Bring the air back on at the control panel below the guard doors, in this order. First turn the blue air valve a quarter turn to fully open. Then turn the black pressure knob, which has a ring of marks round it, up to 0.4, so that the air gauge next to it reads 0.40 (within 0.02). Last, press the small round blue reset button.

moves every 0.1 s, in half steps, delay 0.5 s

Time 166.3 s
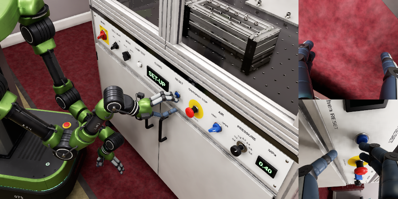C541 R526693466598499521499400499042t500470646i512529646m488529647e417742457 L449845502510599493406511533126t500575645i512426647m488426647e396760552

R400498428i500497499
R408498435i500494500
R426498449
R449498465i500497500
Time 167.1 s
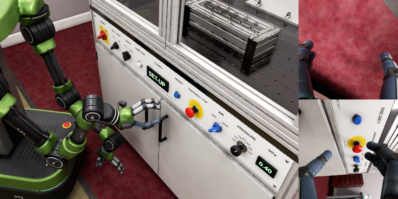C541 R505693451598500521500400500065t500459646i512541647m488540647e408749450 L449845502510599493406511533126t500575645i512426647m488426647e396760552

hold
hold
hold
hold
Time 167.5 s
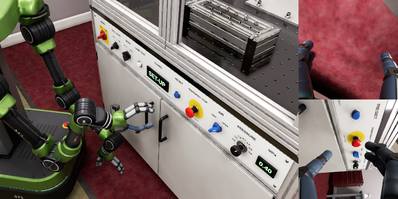C541 R503693449598500521500400500064t500459646i512540647m488540647e406749448 L449845502510599493406511533126t500575645i512426647m488426647e396760552

hold
hold
hold
hold
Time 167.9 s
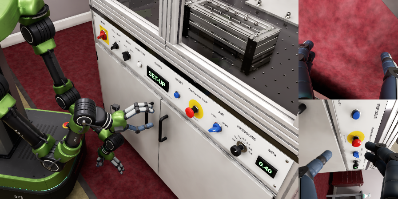C541 R503693449598500521500400500064t500459646i512540647m488540647e406749448 L449845502510599493406511533126t500575645i512426647m488426647e396760552

hold
hold
hold
hold
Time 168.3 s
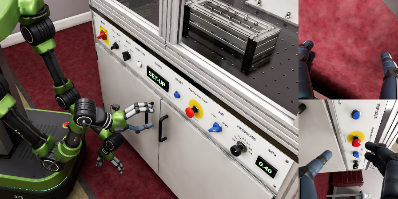C541 R503693449598500521500400500064t500459646i512540647m488540647e406749448 L449845502510599493406511533126t500575645i512426647m488426647e396760552

done
